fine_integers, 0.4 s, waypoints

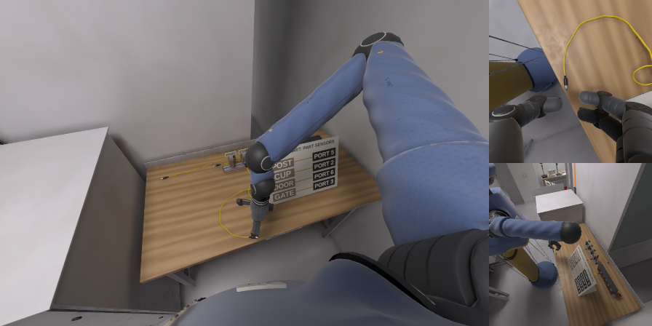R 409 -153 139, -3 3 -100, 90 -44 -4, 24, tips 0 -24 158, 15 22 160, -15 22 160. Base. Head -15 48. Camera 133 -26 851, 64 -17 -75, -26 -97 0
40927,-15305,13922,-26344,-16342,127,2394,0,-2396,15830,1517,2248,16001,-1517,2247,16009,0,0,0,-2616,8388

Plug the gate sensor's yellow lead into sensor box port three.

39090,-14740,7513,-24395,-19771,-4,2407,0,-2413,15835,1517,2180,15994,-1517,2184,15978,3,1,6,-2614,8388
